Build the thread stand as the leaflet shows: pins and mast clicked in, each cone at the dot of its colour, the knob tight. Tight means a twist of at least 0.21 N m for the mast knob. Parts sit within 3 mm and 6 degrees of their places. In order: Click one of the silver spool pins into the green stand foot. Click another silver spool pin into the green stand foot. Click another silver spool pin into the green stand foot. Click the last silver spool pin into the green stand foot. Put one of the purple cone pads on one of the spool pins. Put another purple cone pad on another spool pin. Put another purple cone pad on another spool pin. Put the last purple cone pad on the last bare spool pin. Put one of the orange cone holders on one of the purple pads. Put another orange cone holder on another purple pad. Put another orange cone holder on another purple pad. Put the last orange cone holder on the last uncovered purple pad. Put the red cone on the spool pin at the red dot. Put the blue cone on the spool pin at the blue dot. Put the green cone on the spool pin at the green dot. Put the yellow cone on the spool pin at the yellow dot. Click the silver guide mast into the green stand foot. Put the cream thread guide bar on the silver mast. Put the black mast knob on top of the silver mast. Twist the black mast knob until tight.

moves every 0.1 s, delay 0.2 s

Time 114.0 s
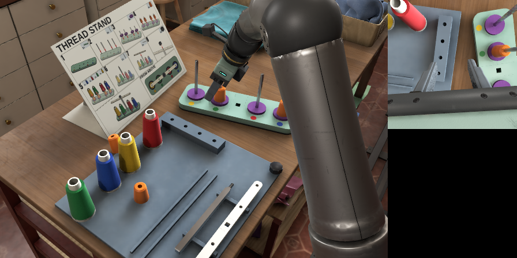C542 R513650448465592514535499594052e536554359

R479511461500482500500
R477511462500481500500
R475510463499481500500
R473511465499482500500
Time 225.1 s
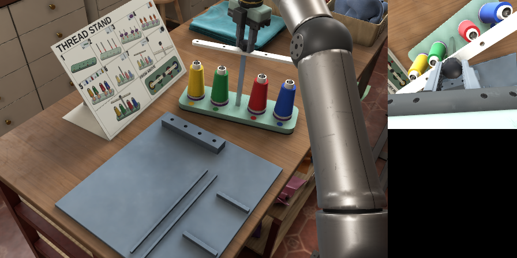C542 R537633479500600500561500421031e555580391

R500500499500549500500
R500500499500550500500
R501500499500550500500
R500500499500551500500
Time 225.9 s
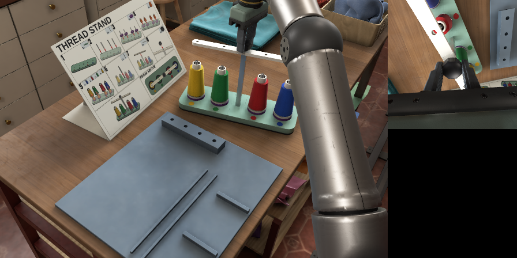C542 R537633479500600500428500431031e551579390

R500500498499550500500
R500500498499550500500
R500500498499551500500
R499500498499551500500
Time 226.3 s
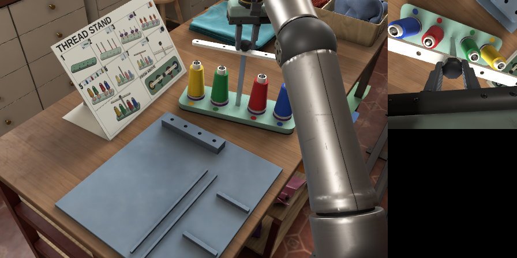C542 R537633479500600500400500500031e548579389

R499500498499550500500
R499500498500550500500
R499500498500550500500
R499500498499550500500
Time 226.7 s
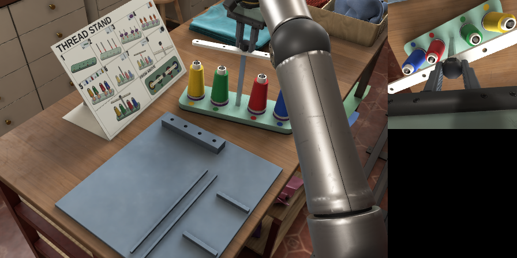C542 R537633479500600500428500570031e546580389

R499500498499550500500
R498499499499551500500
R498499499499550500500
R499499499500550500500
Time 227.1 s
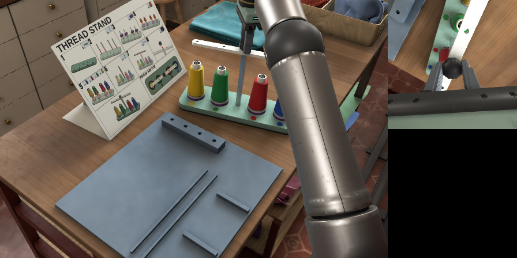C542 R537633479500600500497500600031e543580389

R498499499500550500500
R499499499499551500500
R499499499499551500500
R499499499500548500500
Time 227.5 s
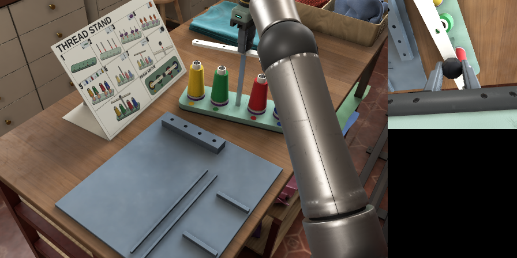C542 R537633479500600500567500574031e541581389

R499499500500536500500
R499499500500521500500
R499499500500510500500
hold
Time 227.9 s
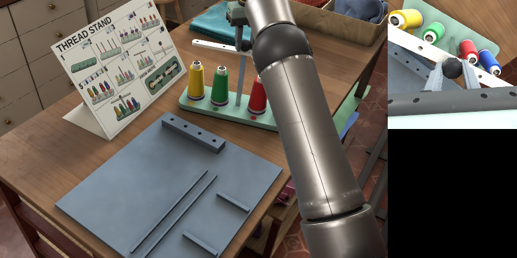C542 R537633479500600500598500522031e539582389

hold
R499499500500500500514
R499499500500500500511
R500500499500499500500
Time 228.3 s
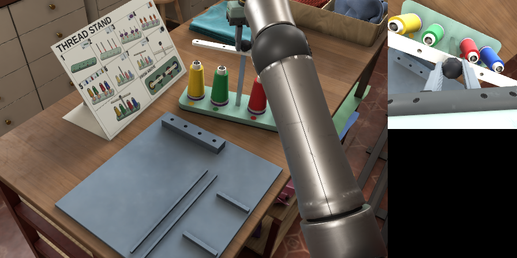C542 R537633479500600500599500516031e539582389

hold
R500500500500498500500
R500500501500488500500
R501500500500475500500
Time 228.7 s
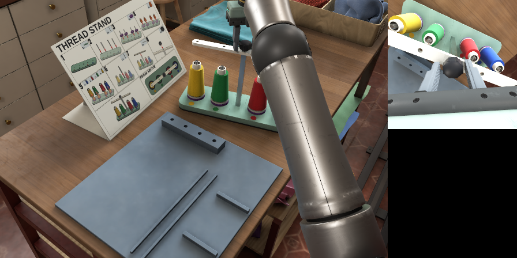C542 R537633479500600500599500517042e539582389

R500500500500462500500
R500500500500454501500
R501500500500450500500
R501500500500450500500
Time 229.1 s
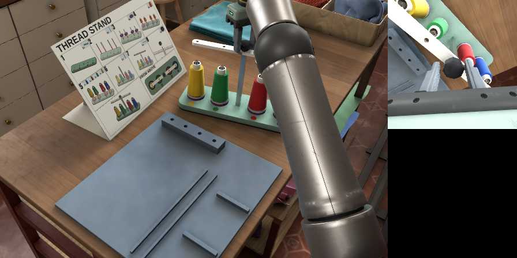C542 R536633479500600500582500558042e540582389

R499500500500450500500
R500500500500450500500
R500499500500450500500
R500500500500449500500
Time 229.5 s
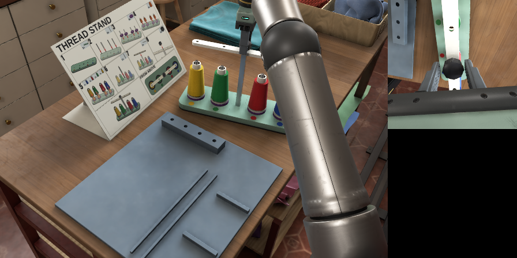C542 R537633479500600500519500598042e542581389

R500500500500449500500
R500500500500450500500
R500500500500450500500
R500500500499450500500
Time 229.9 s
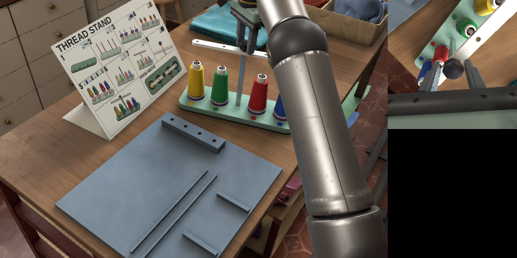C542 R537633479500600500445500584042e545579389

R500500500499450500500
R500501500500450500500
R500500499500450501500
R499500500500450500500
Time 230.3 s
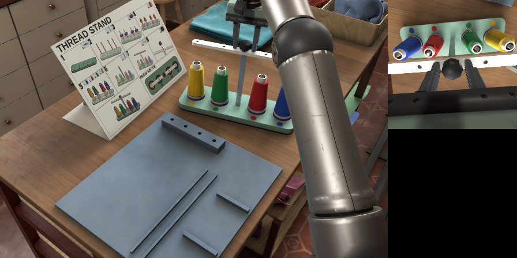C542 R537633479500600500403500523042e547580389

R500500501500450500500
R500500500500449500500
R500500500500449500500
R500500500500450500500
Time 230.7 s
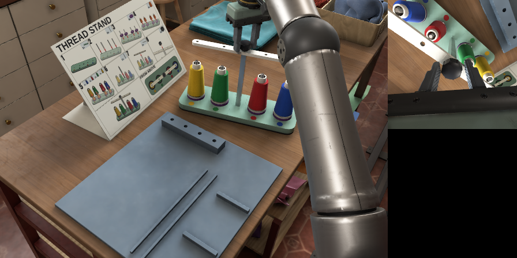C542 R537633479500600500414500449042e550579390

R500500500500450500500
R500500500500450500500
R500500500500450500500
R500500500500450500500
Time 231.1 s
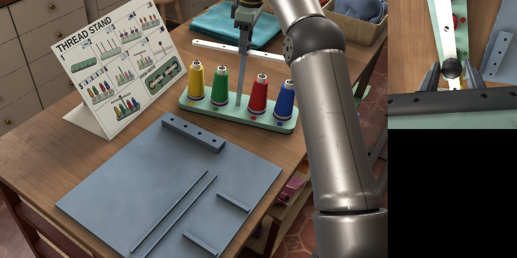C542 R537633479500600500474500403042e552579390

R500500500500450500500
R500500500500452501500
R500500500500464501500
R500500500500478500500
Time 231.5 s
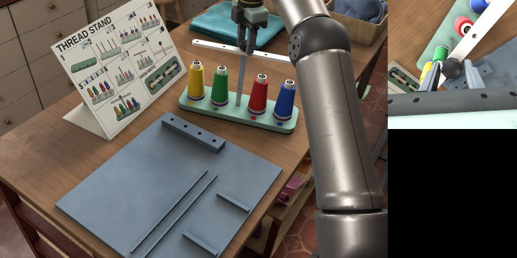C542 R537633479500600500548500412042e555579391

R500500500500490500500
R500500500500497500500
hold
R499500500500500500483
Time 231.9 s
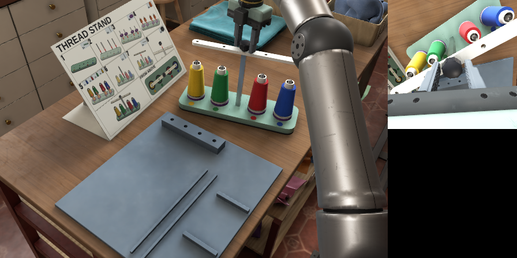C542 R537633479500600500571500430042e556580391

hold
R500500499
hold
R500500500500503500500
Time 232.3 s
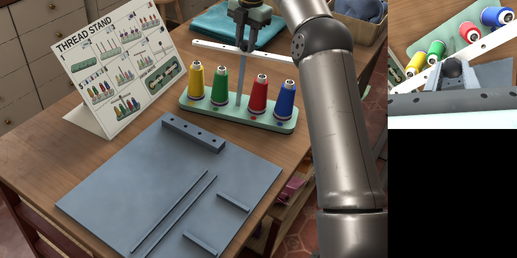C542 R537633479500600500571500430031e556580391

R500500500500513500490
R500500499500525500500
R500500499500537500500
R500500499500546500500
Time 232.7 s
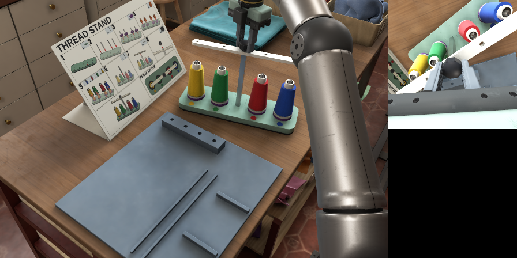C542 R537633479500600500561500421031e556580391

R500500499500550500500
R500500499500551500500
R500500499500551500500
R500500499499551500500
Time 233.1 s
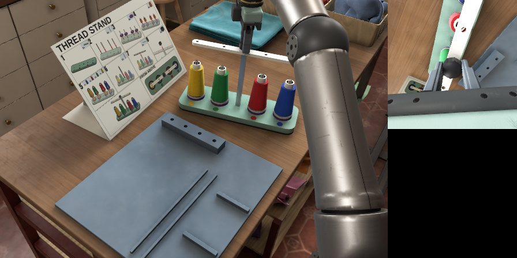C542 R537633479500600500496500400031e554579390

R500500499499551500500
R500500498499550500500
R500500498499551500500
R500500498499551500500
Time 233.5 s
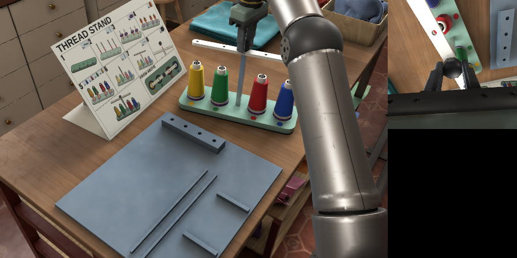C542 R537633479500600500428500431031e551579390

R500500498499551500500
R500500498499551500500
R500500498499550500500
R499500498499551500500
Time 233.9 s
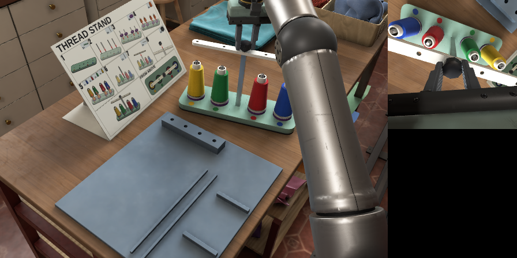C542 R537633479500600500400500500031e548579389

R499500498500551500500
R499500498500551500500
R499500499499551500500
R499500499499550500500
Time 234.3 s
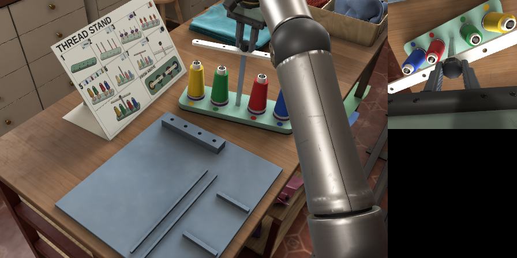C542 R537633479500600501428500570031e546579389

R499500498500551500500
R499500499500551500500
R499500499499550500500
R499500499499550500500
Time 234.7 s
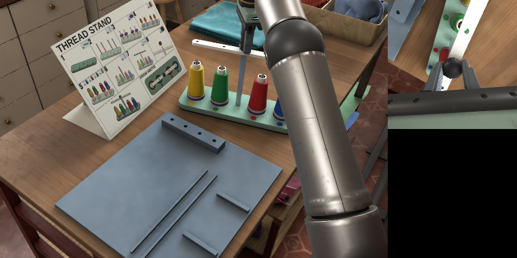C542 R537633479500600500497500600031e544580389

R499500499500550500500
R499500499500550500500
R499500499499551500500
R499500499499548500500
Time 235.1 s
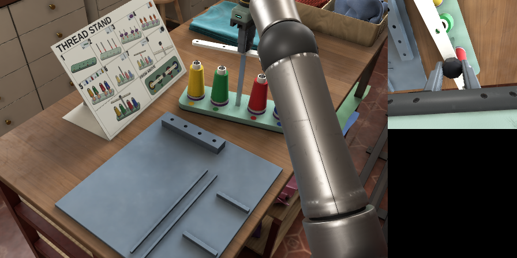C542 R537633479500600501567500574031e541581389

R499499499500536500500
R499499500500522500500
R499499500500510500500
hold
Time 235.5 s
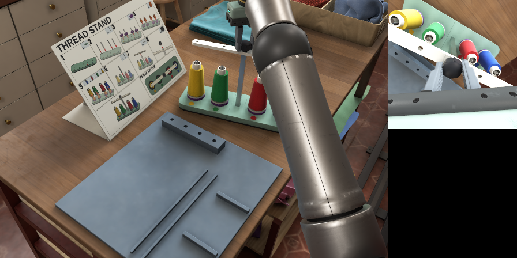C542 R537633479500600500598500522031e539582389

hold
R499499500500500500514
R499499499500500500511
hold
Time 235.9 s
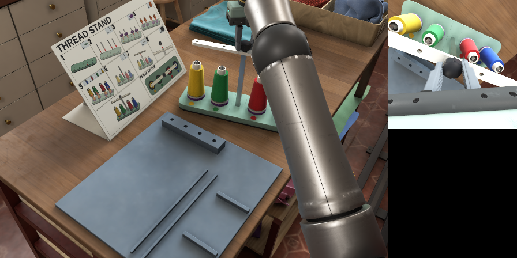C542 R537633479500600500599500516031e539582389

R501500500
R501501501500498500500
R500501500500487500500
R500500500500475500500
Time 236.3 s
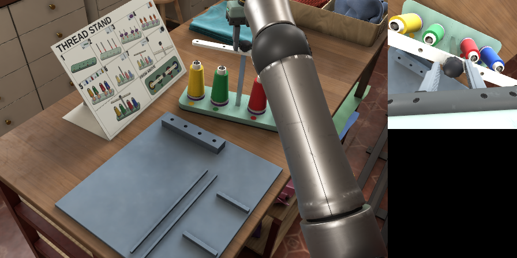C542 R537633479500600500599500517042e539582389

R500499500500463500500
R501500500500454500500
R501500500500450500500
R500500500500449500500
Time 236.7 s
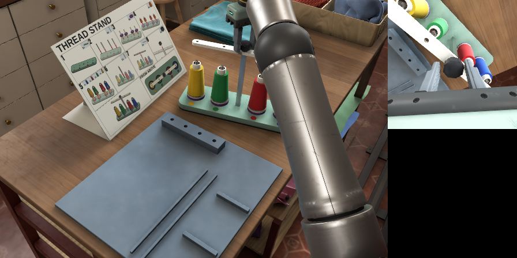C542 R537633479500600500582500557042e540581389

R499500500500450500500
R500500500500450501500
R501500500500450501500
R500500500500450500500
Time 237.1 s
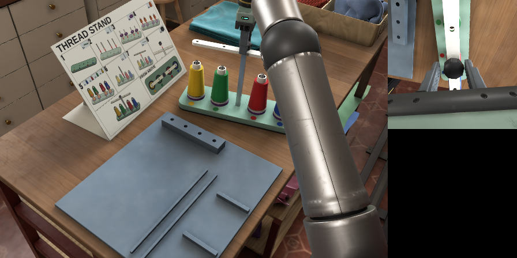C542 R537633479500600500519500598042e542580389

R499500500500450500500
R500500500500449500500
R501500500500450500500
R500500500500450500500
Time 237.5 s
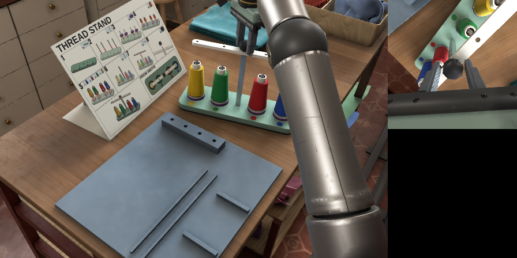C542 R537633479500600500446500584042e545580389

R499500500500450500500
R500500500500450500500
R500500500500450500500
R500500500500449500500
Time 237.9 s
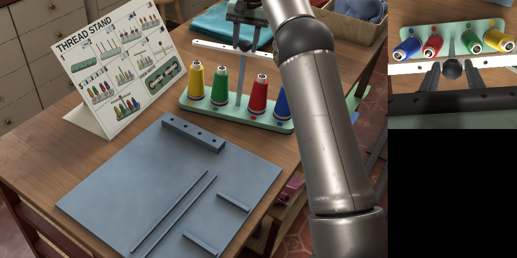C542 R537633479500600500403500523042e547579389

R500500500500450500500
R500500500500450500500
R500500500500450500500
R501500500500450500500
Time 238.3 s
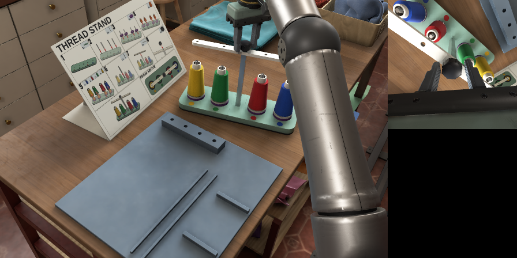C542 R537633479500600500414500449042e550579390

R500500500500449500500
R499500500500449500500
R500500500500450500500
R500500500500450500500
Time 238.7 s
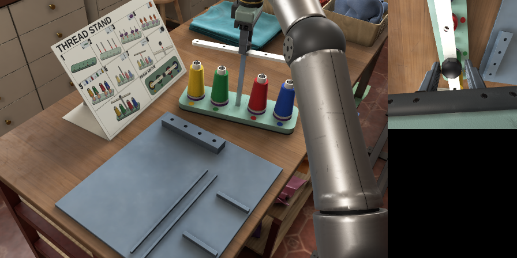C542 R537633479500600500474500403042e552579390

R500500500500450500500
R500500500500452501500
R500501500500464501500
R500501500500478500500
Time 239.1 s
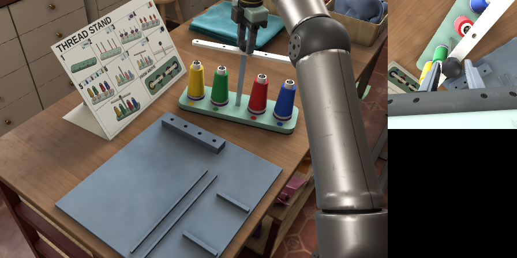C542 R537633479500600500548500412042e555580391

R500500500500490500500
hold
hold
R500500500500500500483
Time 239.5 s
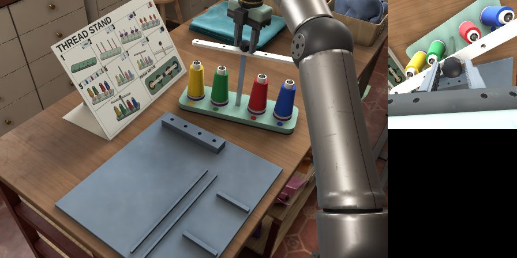C542 R537633479500600500571500430042e556580391

hold
hold
hold
R500500500500503500500
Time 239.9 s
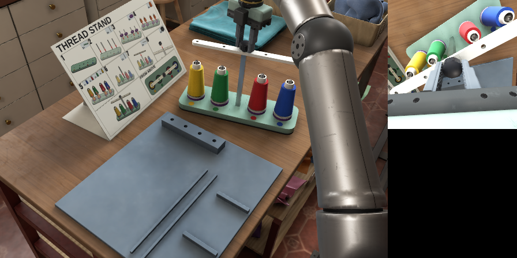C542 R537633479500600500571500430031e556580391

R500500500500513500500
R500500499500525500490
R500500499500537500500
R500500500500546500500
